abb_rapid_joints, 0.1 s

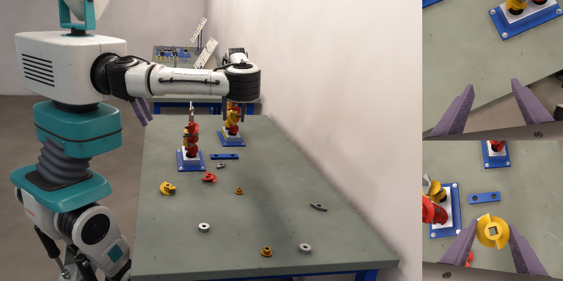R joints 98 69 -93 111 -91 69 12, 508 -282 229, 36 22 -91, 52 -86 0, 54. L joints 90 56 -104 113 -95 52 -1, 466 153 119, 22 -37 -91, -86 -51 0, 67. Torso joints 364. Base. Camera -541 -990 629, 74 57 -37, 62 -78 5
T_ROB_R: MoveAbsJ [98.1,68.8,-93.2,110.7,-90.6,68.7,11.6], vmax, fine, tool0;
T_ROB_R: g_MoveTo 54.5;
T_ROB_L: MoveAbsJ [89.7,55.6,-104.1,113.4,-95.5,51.8,-1.2], vmax, fine, tool0;
T_ROB_L: g_MoveTo 67.3;
Set_torso [364.4];
Set_base [0.0,0.0,0.0];

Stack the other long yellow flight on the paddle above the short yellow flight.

T_ROB_R: MoveAbsJ [101.3,63.4,-92.9,113.7,-91.4,71.1,22.0], vmax, fine, tool0;
T_ROB_R: g_MoveTo 43.0;
T_ROB_L: MoveAbsJ [89.8,55.6,-104.0,113.5,-95.3,51.9,-1.3], vmax, fine, tool0;
Set_base [-0.1,0.0,0.0];
